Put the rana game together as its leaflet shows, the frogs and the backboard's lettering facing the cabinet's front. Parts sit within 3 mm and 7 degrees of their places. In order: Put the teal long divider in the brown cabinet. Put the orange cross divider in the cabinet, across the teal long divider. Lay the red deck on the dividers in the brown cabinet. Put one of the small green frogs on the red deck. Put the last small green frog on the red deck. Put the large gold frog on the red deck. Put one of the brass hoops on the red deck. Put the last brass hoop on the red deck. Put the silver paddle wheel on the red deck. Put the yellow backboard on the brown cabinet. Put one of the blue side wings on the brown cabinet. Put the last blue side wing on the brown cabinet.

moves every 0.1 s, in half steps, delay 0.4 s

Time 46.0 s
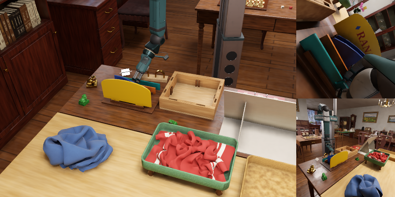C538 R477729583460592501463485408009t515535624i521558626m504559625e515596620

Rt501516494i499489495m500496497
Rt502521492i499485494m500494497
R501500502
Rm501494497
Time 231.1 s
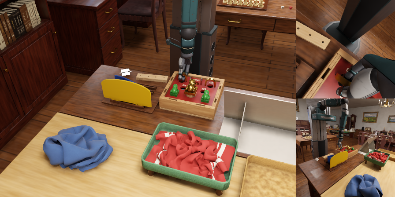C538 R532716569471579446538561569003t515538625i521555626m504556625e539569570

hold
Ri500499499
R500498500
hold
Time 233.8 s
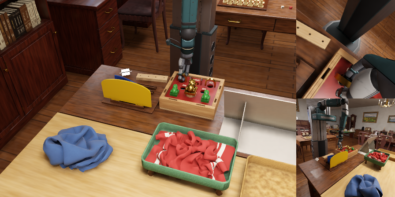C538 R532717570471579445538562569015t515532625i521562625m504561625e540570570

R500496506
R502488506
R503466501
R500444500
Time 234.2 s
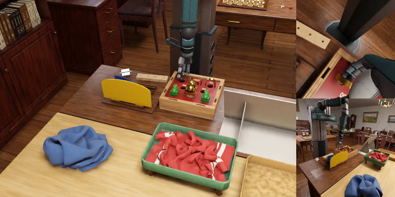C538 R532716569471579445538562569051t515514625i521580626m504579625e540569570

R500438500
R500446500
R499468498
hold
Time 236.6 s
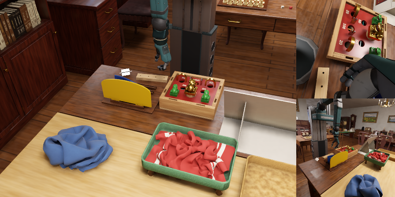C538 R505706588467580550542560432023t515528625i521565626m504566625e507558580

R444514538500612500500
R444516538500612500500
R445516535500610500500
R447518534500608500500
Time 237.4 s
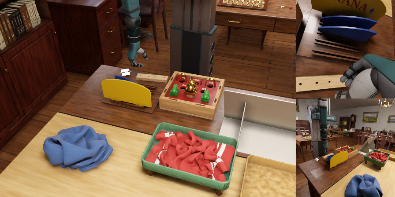C538 R484712602552580530430560461023t515528625i521565626m504566625e477564602

R457512539500600500500
R459512538500598500500
R465514536500594500500
R467514531500584500500
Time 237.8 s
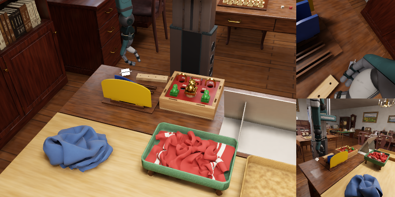C538 R474715608558580485423560520023t515528625i521565626m504566625e468568614

R472512522500566500500
R481508516500546500500
R490504508500524500500
hold
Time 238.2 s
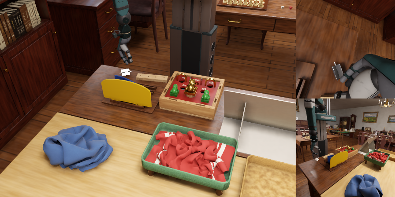C538 R465718615535580451454560565023t515528625i521565626m504566625e464570624

hold
R500500500
R498504501500500500500
R494518500500504500500
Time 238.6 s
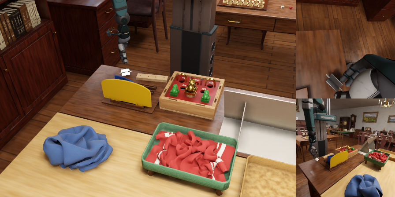C538 R460720618515580442480560577023t515528625i521565626m504566625e462572627

R490534497500506500500
R491542499
R499546503
R501544502
R502538499
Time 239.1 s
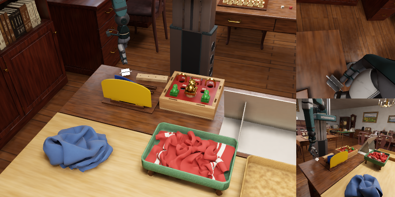C538 R459721618515580442481560577023t515528625i521565626m504566625e462574627

R499522498
R499508498
hold
hold
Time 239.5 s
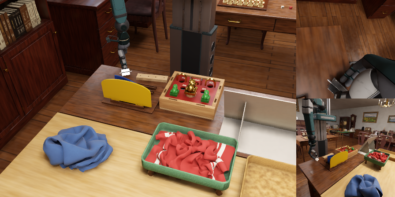C538 R458730618514580441482560578023t515528625i521565626m504566625e462583628

Rt500507500i500494500m500496501
hold
Rt500502500i500493500m500495500
Ri500493499m500494499
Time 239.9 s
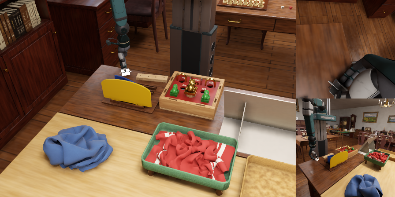C538 R458733618514580441482560578023t515528625i521565626m504566625e462586627

Ri500493500m500494500
Rt500501499i500494500m500495500
Ri500495500m500495500
Rm500494499
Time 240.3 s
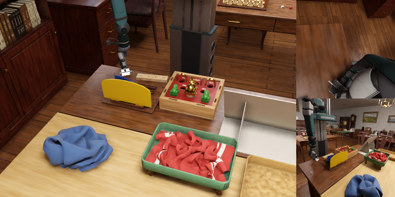C538 R458733618514580441482560578016t515529625i521559626m504561626e462585627

Rt501510498i500494498m500498499
Rt501518495i499490495m500498497
Rt502524493i499487494m501497497
hold
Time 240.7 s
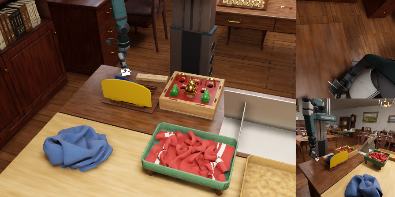C538 R458733618514580441482560578010t515528625i521553626m504554626e462585627

Ri499489495
hold
hold
R501486502
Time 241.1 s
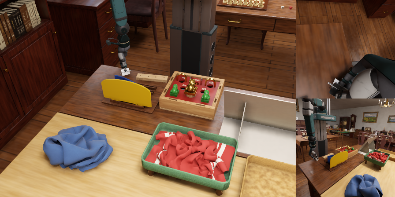C538 R458733618514580441482560578006t513530625i521549625m504552623e462585627

R502472504
R501462502
R500464500
R499478498
Rt503516494i499490496m500495499
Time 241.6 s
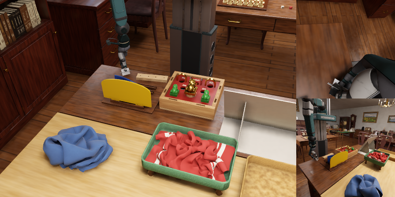C538 R458732618514580441482560578006t513530625i521549625m505553624e462585627

hold
hold
R510494492500482500500t503517494i500488495
R521488483500460500500
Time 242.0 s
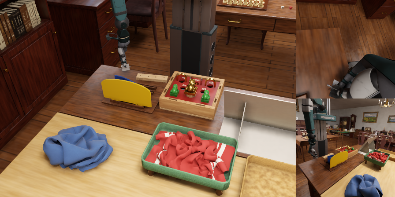C538 R458726618514580441482560578000t514537623i520547624m505552623e462578628

R536482472501436502500
R550480464501416502500
R557476460500404500500
R558472457500398500500
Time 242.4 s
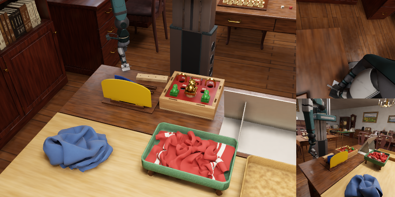C538 R459725618516580442479560577000t513536623i519547624m505551624e462578627

R562474456500392500500
R564478457500390500500
R567478458500388500500
R567476458501390502500
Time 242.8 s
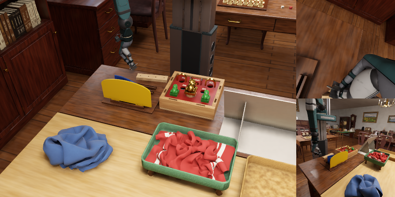C538 R469721611544580459441560554000t513536624i519546624m505551624e465574619

R555480465500408500500
R542486470500428500500
R535488475500438500500
R537486479500440500500
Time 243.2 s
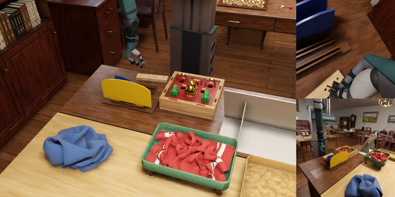C538 R483716604560580502420560497000t513536624i519546624m505550624e473568606

R537486481500440500500
R538488482500440500500
R537488481500440500500
R537488479500440500500
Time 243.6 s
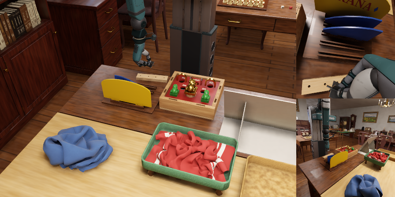C538 R493713598548581534434559453000t513536624i519546624m505550624e483565596

R539486478500440500500m500495498
R539486480500440500500
R540486482500438500500
R541486483500438500500
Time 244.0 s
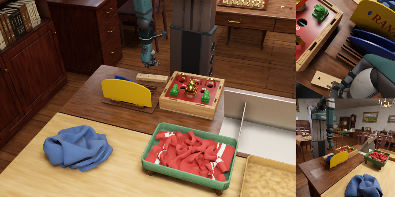C538 R500710595529581551460559430000t513536624i519546624m505550624e491562589

R541486483500438500500
R539488484500440500500
R539488484500440500500
R539488484500440500500
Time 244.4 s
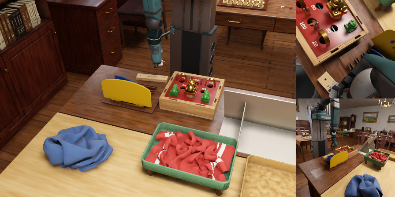C538 R507707591504581559494559420000t513536624i519546624m505550624e502560582

R539490484500440500500
R537492485500440500500
R538490487500440500500
R537490489500440500500
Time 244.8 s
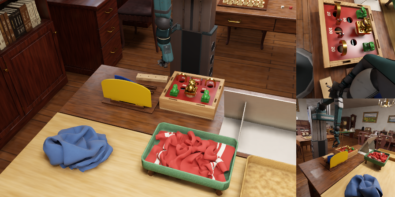C538 R514705588477581555529559425000t513536624i519546624m505550624e513557578

R537492489500440500500
R536494488500442500500
R535496486500444500500
R536498488500440500500
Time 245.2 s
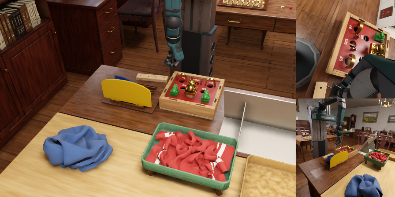C538 R521703584456580540557559444000t513536624i519546624m505550624e524555575

R543498485500422500500
R555500480498402501500
R563504474499392503500
R564510472499394503500
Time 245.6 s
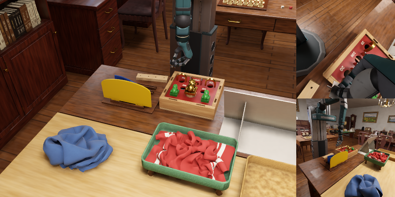C538 R528701580443580518575560472000t513536624i519546624m505550624e534554574

R560520472501400502500
R550528475501410502500
R534538482498436501500
R518544491498464501500
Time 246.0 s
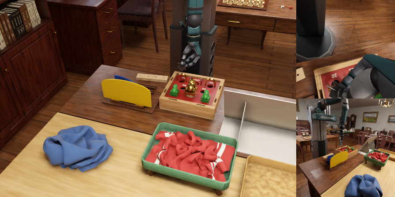C538 R538701575443579479576561523000t513536624i519546624m505550624e548554573

R507530497500486500500
Rt504517494i501489495m500495497
R500500500
hold
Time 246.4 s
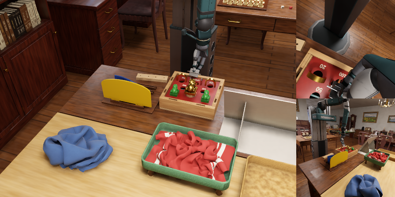C538 R550707568464579449548562562000t513536624i519546624m505550624e558559573

hold
R501502502
R502502506500502500500
R503502507502502499500
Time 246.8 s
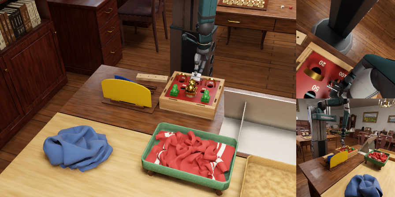C538 R551711568468579447544562565000t513536624i518546624m505550624e559563572

R503504507503502501500
R500508504
R498510501
R498510501
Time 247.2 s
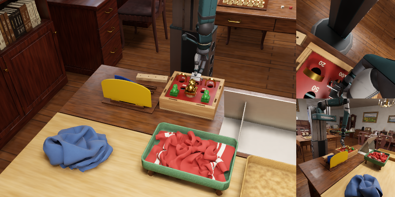C538 R551711568467579447544562565000t513536624i518546624m505550624e559564572

R500510500
R500510500
R500510500
R500510500
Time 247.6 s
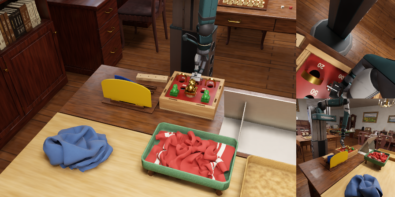C538 R551713569467579449544561566000t513536624i518546624m505550624e559565572

R500508500
hold
hold
Rt503516494
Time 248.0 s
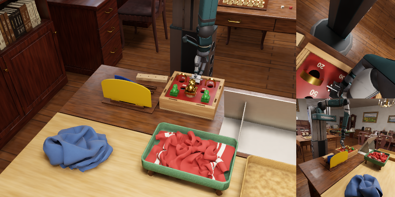C538 R551715569467579449544561566000t513536624i518546624m505550624e559567572

hold
Rt502512496i501490496m500497498
Rt501504499i501497499m500499499
R501500502t500499500i500501500m500501500
R502498504t500497500i499504500m500503500
R502496506t500496500i498506501m500505500
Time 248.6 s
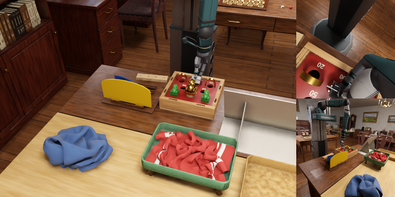C538 R551716569467579449544561565000t513536624i518546624m505550624e559568572

R505492507500498500500t502490500i499520501m500513501
R508488510t503490500i501523500m500512501
R510486509500498500500t502497500i502513499m500509501
R508482510500498500500t501503500i503505500
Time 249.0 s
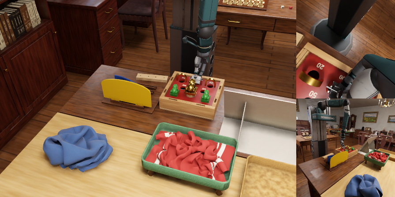C538 R551716569467579449544561565002t512532624i518546624m505552624e560568572

R506472504
R503460501
R498456501
R495462504
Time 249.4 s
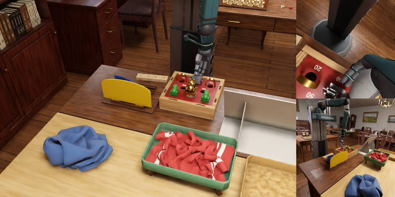C538 R553713571467579448544561566026t515524624i519566625m505565625e561566572

R496478502
R498492501
hold
R500500500
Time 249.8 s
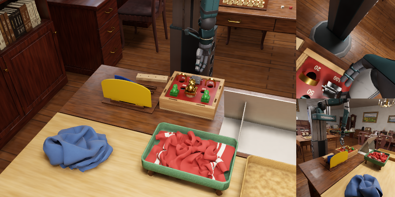C538 R553705572468579448543561566023t515528624i521566625m505565625e562559574

Rt500491500i500492500m500493500
Rt500482500i500483494m500484492
Ri500483494m500484492
Ri499484493m501485491
Rt500496500i499486491m501487489
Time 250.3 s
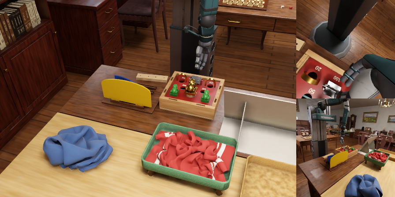C538 R553704572468579448543561566023t515528624i521566625m505565625e561556575

Rm500487489
Ri499494494m500488488
Ri499496495m500490488
Ri499496495m500493489
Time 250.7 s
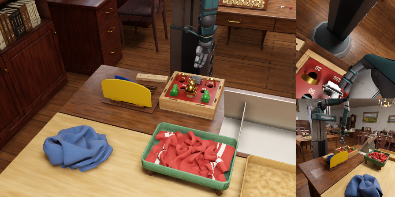C538 R553704572468579448543561566019t515511624i520544618m506545615e561556575

Ri500497495m500497492
Ri500498495m500499493
Ri500498495m500500494
Ri500499495m500500494
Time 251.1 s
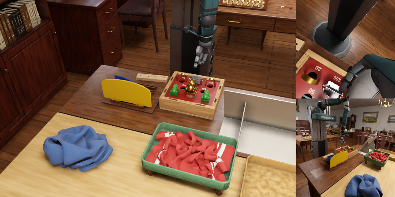C538 R553704572468579448543561566008t515510624i519535609m505530599e561556575

R497498499500502500500i500499495m500501494
R480496493500518500500i500499495m500501495
R458492487500540500500i500499495m500501495
R431486474500568500500i500499495m500502495
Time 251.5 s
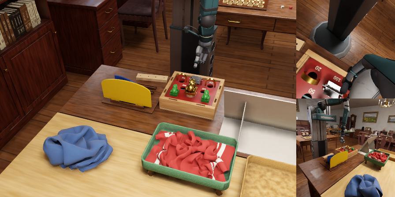C538 R553704572468579448543561566006t515509624i519531602m505528590e561556575

R411482463500588500500i500499495m500502495
R400478454500600500500i500500495m500502495
R394476452500606500500i500500495m500502495
R390476452500608500500i500500495m500502495
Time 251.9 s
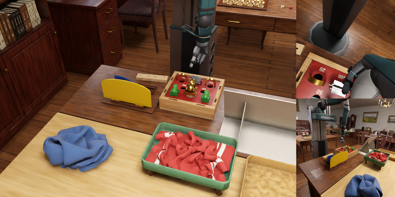C538 R547702571459579455555561557006t515509624i519530595m505530583e557555574

R385478451500606500500i500501495m500503496
R384480454500604500500i500501495m500503496
R383480457500604500500i500501495m500503497
R386480458500602500500i500501495
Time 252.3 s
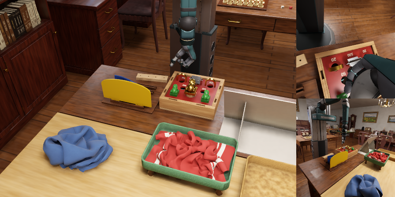C538 R526698563440580494579560506007t515509624i519530589m505533576e538552574

R387480460500600500500i500501495
R387478462500598500500i500502496
R386480464500596500500i500502496
R391494464498590501500i501502496
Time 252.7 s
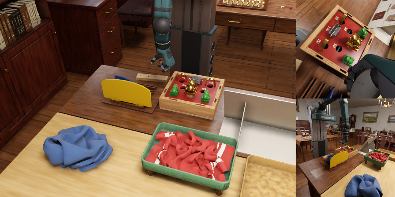C538 R502694555453580537562560450009t515509624i519531582m505536571e519552578

R401510469498580501500i501502496
R424516477500562500500i501502496
R446514485500542500500i500502496
R471510492498522501500
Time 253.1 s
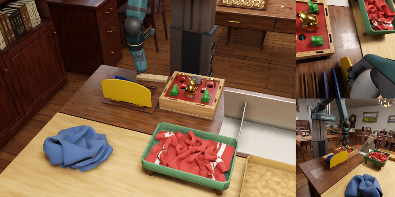C538 R480690548488580559516560422011t515509624i519533576m505537570e504556582

hold
hold
hold
R501514497500498500500
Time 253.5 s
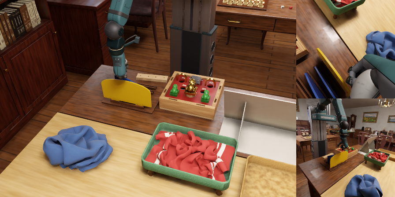C538 R466692544513580559484561422012t515509624i520536571m505537570e495567585

R498528494
R500536494500498500500
R500538496
R502540499
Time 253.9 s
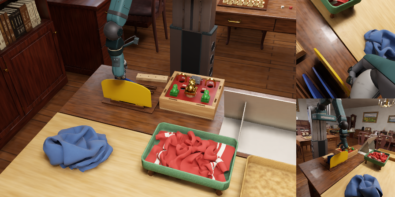C538 R466693544513580559483560422012t515509624i520536570m505537570e494568585

R501540502
R502538504
R500536506
R500522504
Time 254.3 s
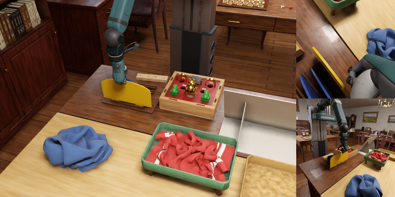C538 R466700543512580559484560422012t515509624i520536570m505537570e494575585

hold
hold
R500500500
Rt500501500
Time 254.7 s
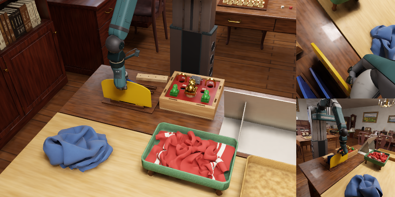C538 R466708544512580559484560422012t515509624i520536570m505537570e494582584

Rt500515500
Rt500516500
Rt500517500
Rt502519496
Rt502519495
Rt503519494
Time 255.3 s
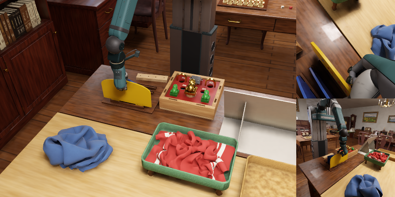C538 R466708544512580559484560422005t515517625i520536570m505537570e494583585

Rt504517493
Rt504517492
Rt504516492
Rt501516492i500498500
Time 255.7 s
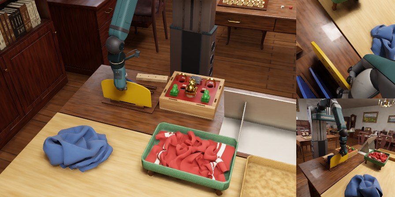C538 R466708544512580559484560422000t517539621i520536570m505537570e494583585

Rt498516493m501499500
Rt496516493
Rt493503495i500501500
Rt494494500
Rt497493501m500500499
